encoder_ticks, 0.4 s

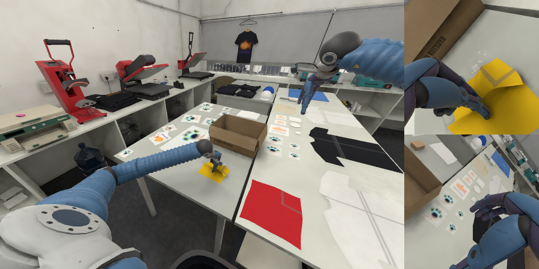R joints 103 32 -81 97 -111 88 -117, 780 -61 429, 0 0 -100, 100 0 0, 116, tips 15 -27 139, 23 111 142, 6 111 142, -11 112 137. L joints 32 51 -41 121 36 -78 43, 629 267 16, -4 0 -100, -99 13 4, 2, tips 16 -22 144, 15 -44 143, 6 -36 80, -9 -32 71. Torso joints 420. Camera 79 45 648, 73 41 -54, 49 -87 -1
3218,2409,1125,3146,780,3049,722,116,15,-27,139,23,111,142,6,111,142,-11,112,137,2410,2631,1582,3425,2461,1164,2539,2,16,-22,144,15,-44,143,6,-36,80,-9,-32,71,420

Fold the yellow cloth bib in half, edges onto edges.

3218,2409,1125,3146,780,3049,722,116,15,-27,139,23,111,142,6,111,142,-11,111,137,2409,2631,1581,3425,2460,1165,2539,0,16,-51,142,20,-18,128,6,-35,76,-9,-32,67,420
